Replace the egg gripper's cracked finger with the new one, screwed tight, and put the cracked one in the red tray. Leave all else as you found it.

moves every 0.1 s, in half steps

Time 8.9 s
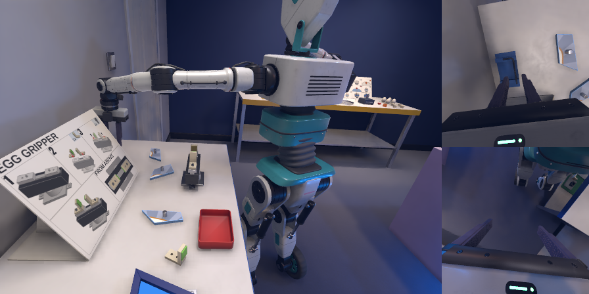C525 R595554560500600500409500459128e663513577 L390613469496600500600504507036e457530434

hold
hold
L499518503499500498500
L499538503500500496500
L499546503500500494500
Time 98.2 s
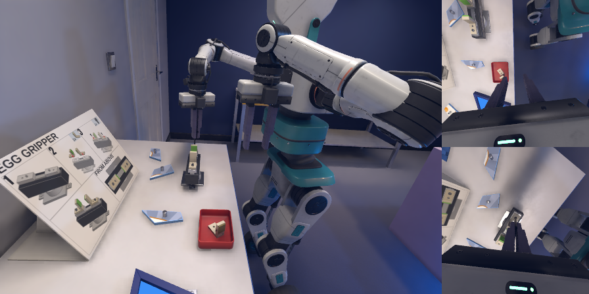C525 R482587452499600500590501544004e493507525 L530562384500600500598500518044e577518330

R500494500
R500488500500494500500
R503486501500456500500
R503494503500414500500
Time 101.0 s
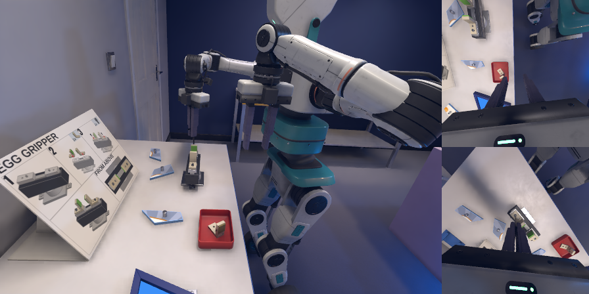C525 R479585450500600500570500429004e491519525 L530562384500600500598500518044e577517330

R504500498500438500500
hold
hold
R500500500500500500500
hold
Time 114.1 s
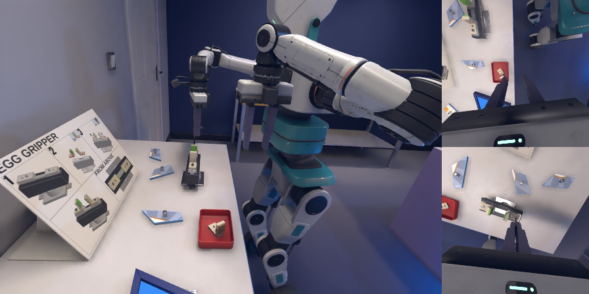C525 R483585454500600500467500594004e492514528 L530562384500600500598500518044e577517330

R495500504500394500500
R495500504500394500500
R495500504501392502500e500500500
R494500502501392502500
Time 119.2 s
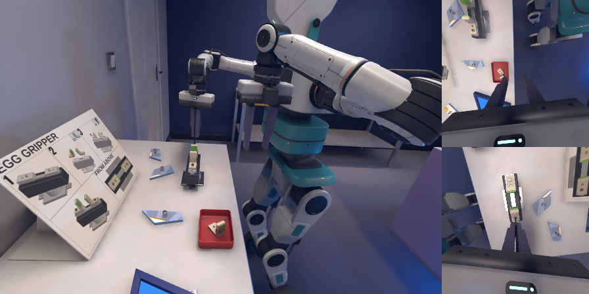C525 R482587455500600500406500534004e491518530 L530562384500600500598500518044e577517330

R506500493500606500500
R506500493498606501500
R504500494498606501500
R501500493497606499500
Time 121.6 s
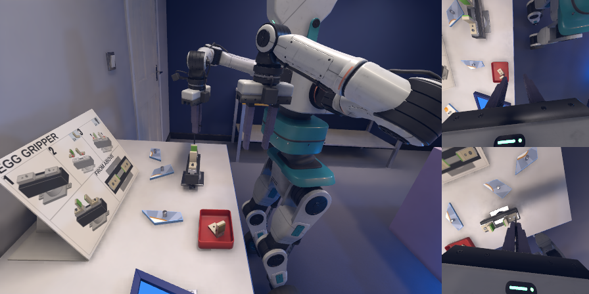C525 R483581453501600507545493589004e492511521 L530562384500600500598500518044e577517330

R497476503516418496500
R495474504516412496500
R495474504515410500500
R495474504515408505500
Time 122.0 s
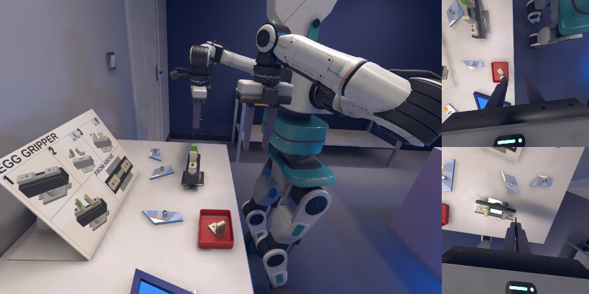C525 R482575453494598519475480595004e493508516 L530562384500600500598500518044e577517330

R494472500516408508500
R493474499515408511500
R496480491510408513500
R498486479505410513500
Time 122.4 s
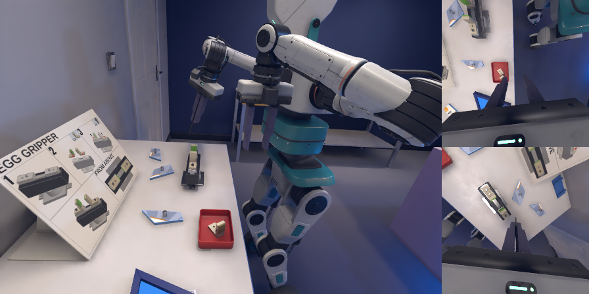C525 R481570453472595517422467553004e494504516 L530562384500600500598500518044e577517330

R504492472502410516500
R508494468501408517500e500492541 L498500501502500499486
R510494468498408516500e500496552 L492498506506500500500
R510494468498408516500 L484494513512500502500
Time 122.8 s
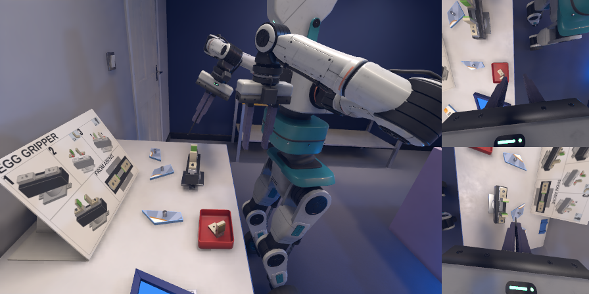C525 R482568446456590491411456492004e494502525 L529562384500600502598500518044e577517330

R512494467498408516500 L471492525521500504500
R516494465498408516500 L458488535531500507500
R519494464493408514500 L445482545542498508500
R525494466487410510500 L434478554552498511500
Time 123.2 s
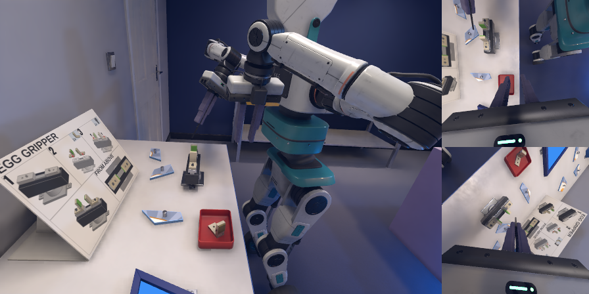C525 R486567438463584459443445439004e494508539 L520559392496597525598499519030e578519329

R524494468485414506500 L425474559557500511500
R521494472486420504500 L425472559557500513500
R519494477486430504500 L432484561550498511500
R518494482489440505500 L443500561541498509500
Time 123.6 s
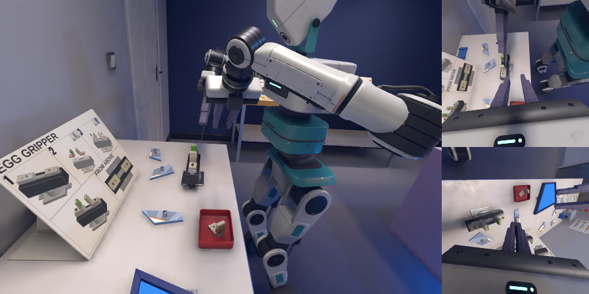C525 R491565432493577436487436424004e496518550 L505554405489578561598500519030e576523329

R516496487491452504500e498524501 L458520565526498506500
R513498490493462503500 L472536564515498505500
R508498494494474502500 L487536551508500503500
R507498497498484501500 L494528533
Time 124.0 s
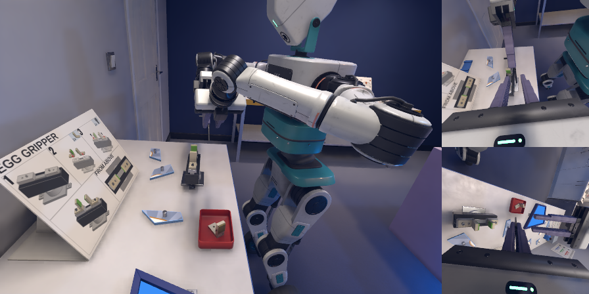C525 R493565430511573432511431428004e495523550 L498560418486568572598500519030e571527331

R506498498501492502500 L498516516
R501500497501496502500
hold
hold
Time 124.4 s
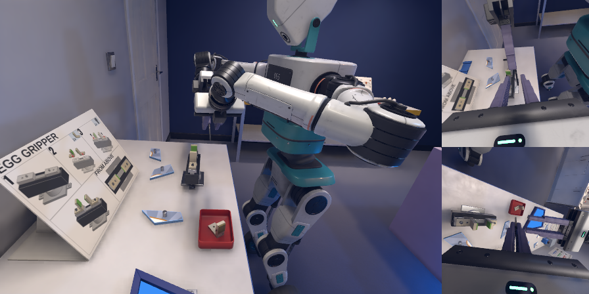C525 R494564430513573433514432428004e495524549 L497562420486568572598500519030e570528331

L500508511e496494500
L498518520
L496524526
L496528528
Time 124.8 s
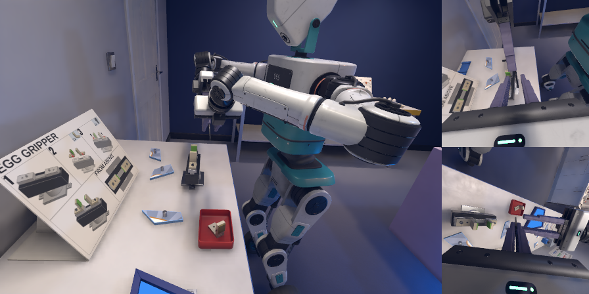C525 R494564430513573433514432428004e495524549 L497566423486568572598500519030e567528332

L496526526
L496518521500500500470
L498510512
hold
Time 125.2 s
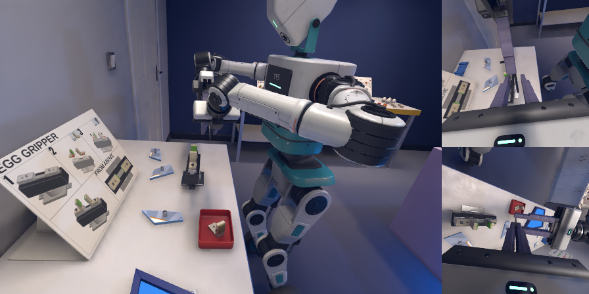C525 R494564430513573433514432428004e495524549 L496570428486568572598500519027e564529333

hold
hold
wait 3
R501500502499500498526
hold
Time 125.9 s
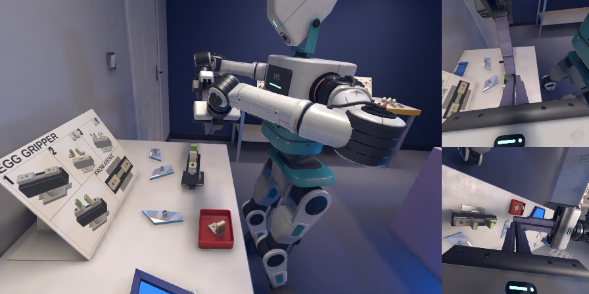C525 R494564430512573433514432428004e495524549 L496570428486568572598500519005e564529333

hold
R500500500
hold
R500500500
R498494505
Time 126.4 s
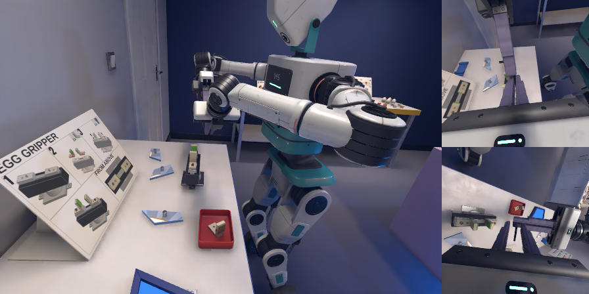C525 R494564430513573433514431429030e495524549 L496570428486568572598500519005e565529333

R497486514
R496472528
R494458542
R496454558501500502530
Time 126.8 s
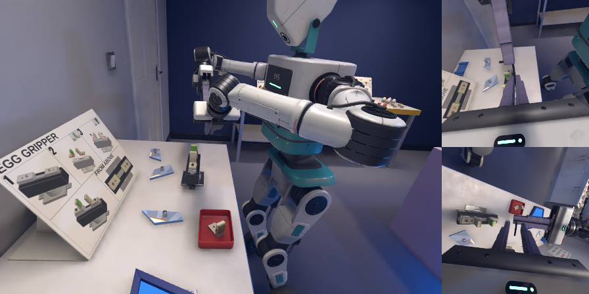C525 R493559436513573433513431429030e497523554 L496570428486568572598500519005e565529333

R502460573
R508468581 L503500492497496499500
R512474586e545496570 L505504476497492497500
R513478583e547498565 L513508453492488497500
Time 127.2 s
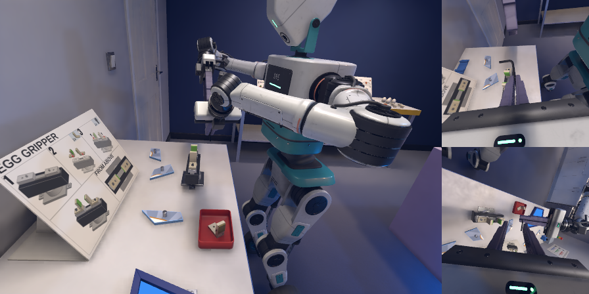C525 R494551453512573433514432428053e505521568 L497570425484569570597500522005e567528332

R515480576e548496558 L521512426489480494500
R513484562 L527514404486474493500
R507490543 L532516389481470491500
R503494523 L532518380480466489500
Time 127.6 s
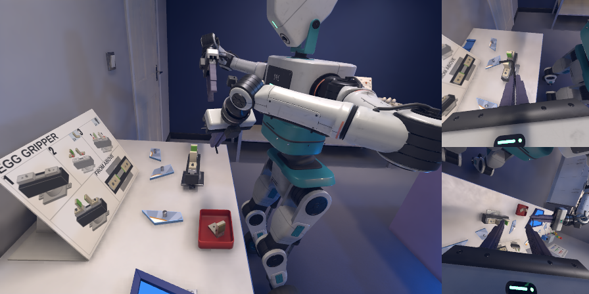C525 R497547467512573432514431429060e514521579 L502573405476577559591498540005e584527328

R502500510 L533520378480466489500
R501500502 L532518385481468491500
L529516399484472492500
L523512421486478493500
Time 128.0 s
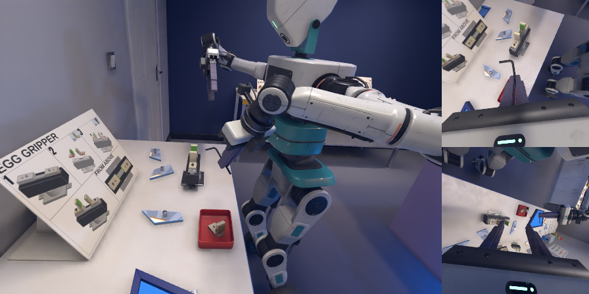C525 R497547468512573433514432428060e515521580 L510577380469586541579499562005e601527328

L516508446489486494500
L509504470494492496500
L502502488
hold
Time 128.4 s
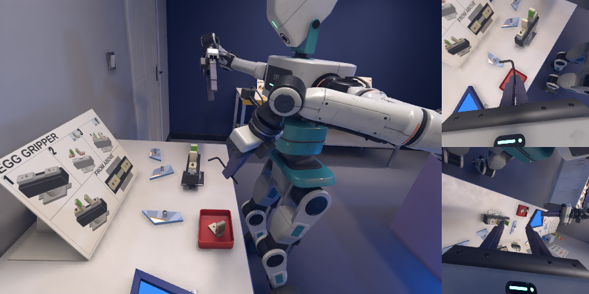C525 R497547468512573433514432428060e515521580 L512578373469588535574500567005e605526329

hold
hold
B500500498
B500500493
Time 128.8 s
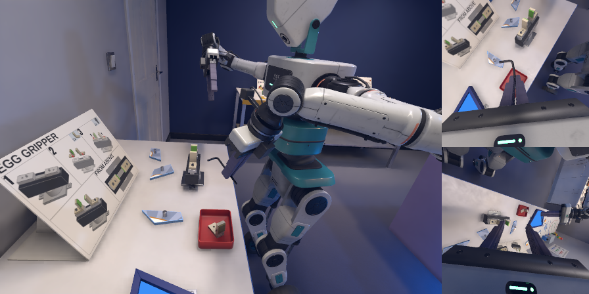C525 R497547468512573433514432428060e515521580 L511578373469588535574500567005e605526329

B500500487
B500500479
B500500472
B500500465
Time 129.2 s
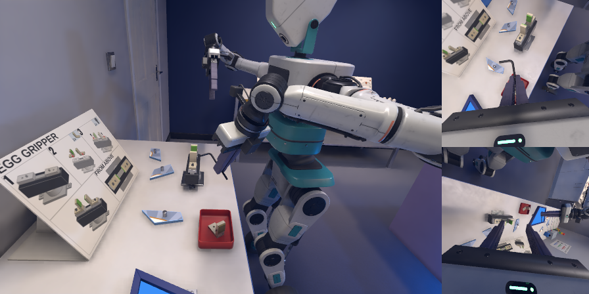C525 R497547475507573432509432427060e522521584 L505578379471588537579500561005e596526328

R499500503 L499500503 B500500458
B500500452
B500500446
B500500441
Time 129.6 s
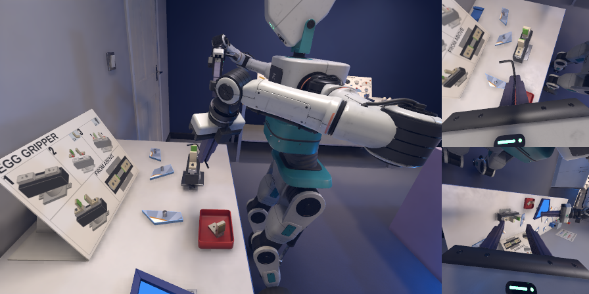C525 R499547490496573432497432427060e540521593 L492578394478588541587500548005e576526329

B500500436
B500500432
B500500428
B500500425
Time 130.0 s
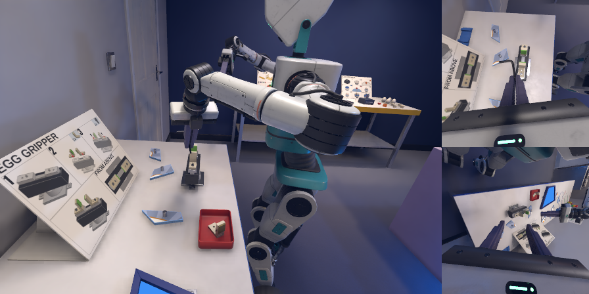C525 R506547509482573434482432429060e567521601 L479578417487588545596500529005e548526336

B500500422
B500500420
B500500419
B500500418
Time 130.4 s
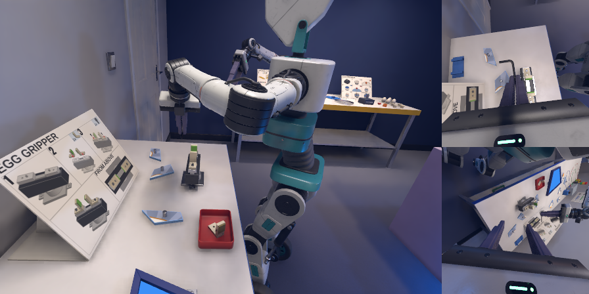C525 R520547529466573441465432436060e601521603 L470578446498588547600500504005e517526350

R502500499 B500500417
L501500502 B500500418
B500500419
R500500500 L500500500 B500500421
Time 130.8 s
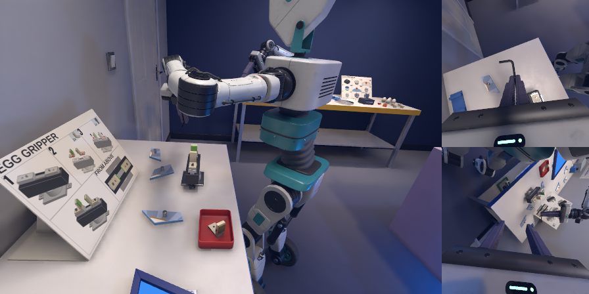C525 R535547544454573449452432445060e635521597 L469578474509588546598500482005e490526373

B500500423
B500500426
B500500430
B500500435
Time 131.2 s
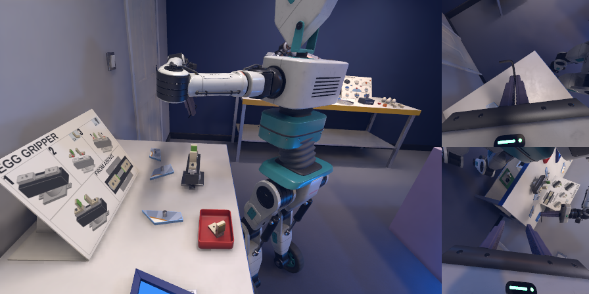C525 R557547556443573463439432459060e663521584 L474578505520588542591500458005e471526399

B500500439
B500500444
B500500449
B500500455
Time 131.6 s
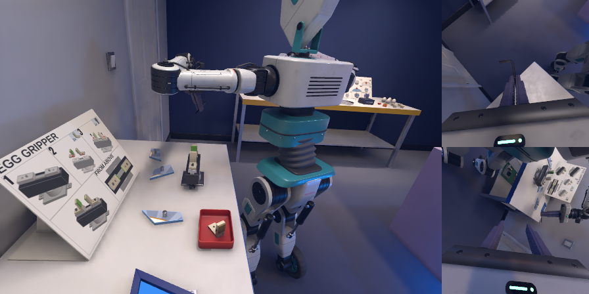C525 R570547560438573472434432469060e683521569 L481578522526588539583500445005e461526421

L499500498 B500500462
R498500501 B500500469
B500500476
B500500483
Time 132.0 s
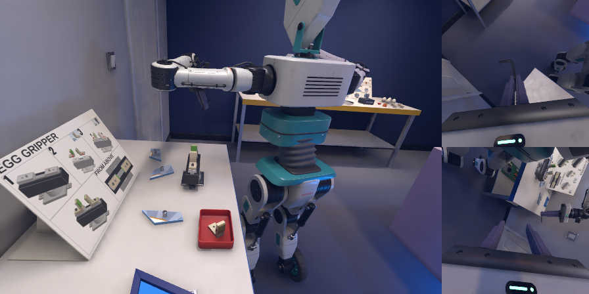C525 R580547562435573478431432476060e692521560 L488578533530588536577500436005e457526434

R497500499 L497500499 B500500490
hold
hold
hold
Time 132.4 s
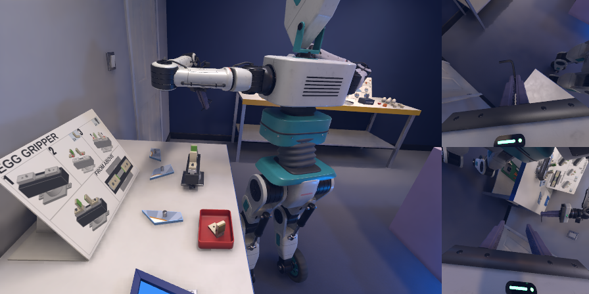C525 R581547562435573479431432477060e694521558 L488578534530588536576500435005e457526437

hold
L485504491498496501500
L467508479496492502500
L446514464495488504500
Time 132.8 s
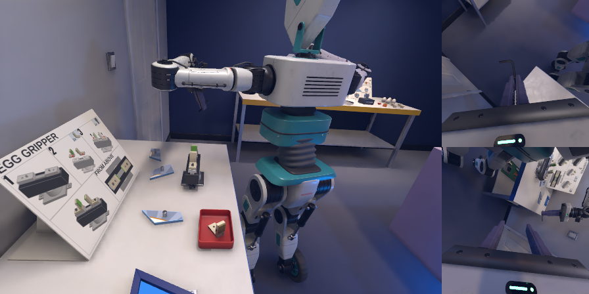C525 R581547562435573479431432477060e694521558 L483579531528589535579499438005e458526434

L426522453492484506500
L409526443490480506500
L399528436488478507500
L393530432488476507500
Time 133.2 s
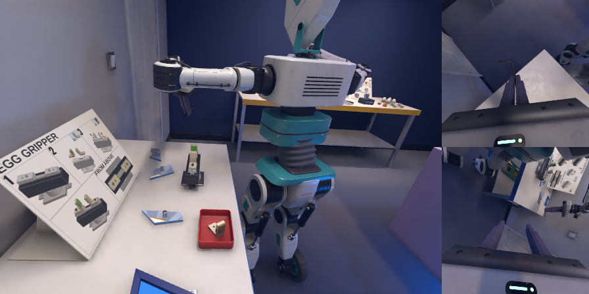C525 R581547562435573479431432477060e694521558 L463585518519593532587499452005e462525424

L393530432488476507500e518502464
L395528431488476507500
L393528432488474507500
L395530429486476508500
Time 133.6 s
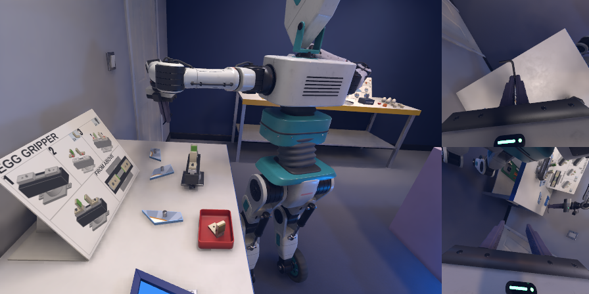C525 R581547562435573479431432477060e694521558 L439592503509596526595499469005e466524418

L395528431487476510500
L395528431489476509500
L395528431489476509500e493504509
L396528433489476509500e489508515
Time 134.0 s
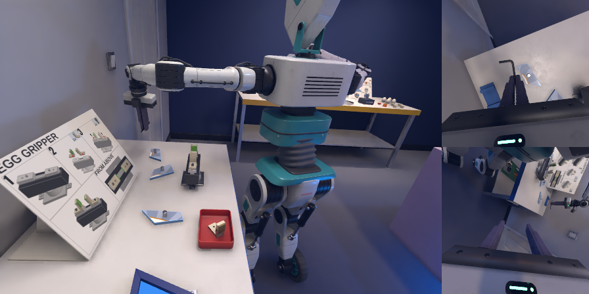C525 R581547562435573479431432477060e694521558 L416598487500598518599503487005e466524418

L396528433487476510500e484506524
L396528433489476509500
L401532435489476509500
L421544451490482508500
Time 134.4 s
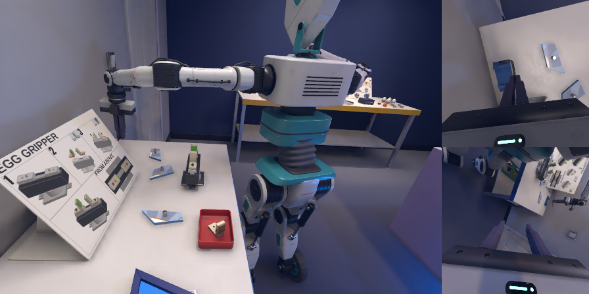C525 R581547562435573479431432477060e694521558 L395605473493599509600507504005e462525424

L447556468493488505500
L472552486497494503500
L490538498
L498520501
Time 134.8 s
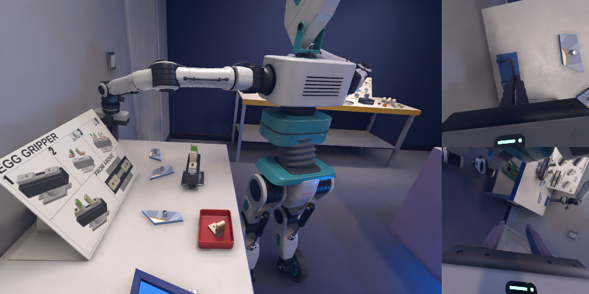C525 R581547562435573479431432477060e694521558 L389615469491599506599509508005e459526430

L501506502
hold
hold
hold
L501506502497500497500
